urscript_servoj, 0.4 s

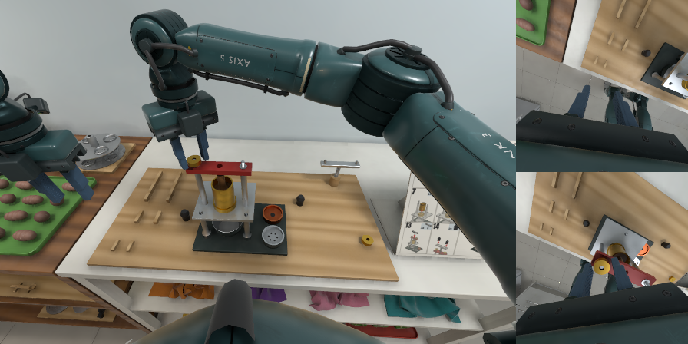R joints 99 -4 -85 68 -83 97 -139, 459 92 264, 0 0 -100, 53 -85 0, 35. L joints 113 68 -104 114 101 -93 47, 401 311 243, 1 0 -100, 3 -100 0, 42. Torso joints 404. Base. Camera 112 -7 538, 73 -7 -68, -9 -100 0
servoj([1.7316, -0.0728, -1.4802, 1.1864, -1.4500, 1.7007, -2.4227]) # right
rq_move(174) # right
servoj([1.9767, 1.1857, -1.8130, 1.9895, 1.7543, -1.6304, 0.8194]) # left
rq_move(158) # left
set_torso([0.404])
set_base([0.000, 0.000, 0.0000])

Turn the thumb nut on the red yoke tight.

servoj([1.7250, -0.0733, -1.4707, 1.1858, -1.4588, 1.7076, -2.7378]) # right
